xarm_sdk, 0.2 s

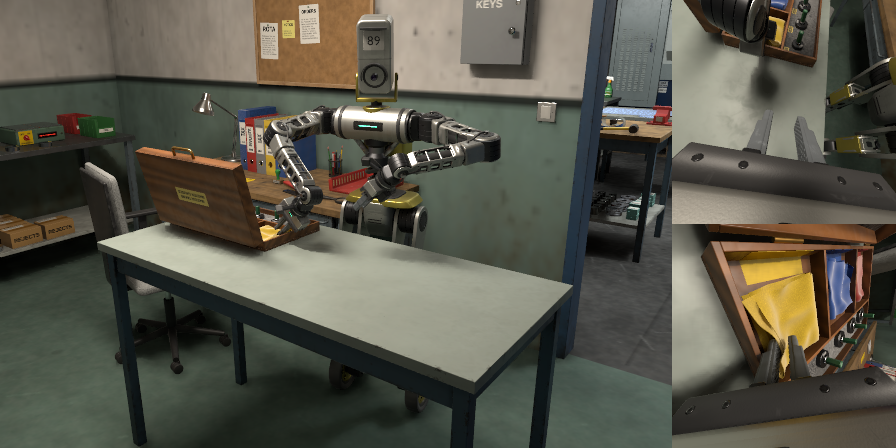R 440 -176 44, -12 -71 -70, -11 -69 72, 13. L 396 115 159, -12 -70 -71, -99 16 0, 30. Base. Camera 2037 950 680, -83 -47 -30, -49 87 -1
right.set_servo_cartesian([440.3, -176.4, 44.4, 134.1, 0.4, -9.2])
right.set_gripper_position(102)
left.set_servo_cartesian([396.2, 115.2, 158.7, 179.7, -44.9, -99.1])
left.set_gripper_position(234)
base.move(0.0, 0.0, 0.0)

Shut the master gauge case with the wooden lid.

right.set_servo_cartesian([442.5, -170.2, 51.9, 134.1, 0.4, -9.2])
left.set_servo_cartesian([396.1, 115.2, 158.7, 179.7, -44.9, -99.1])
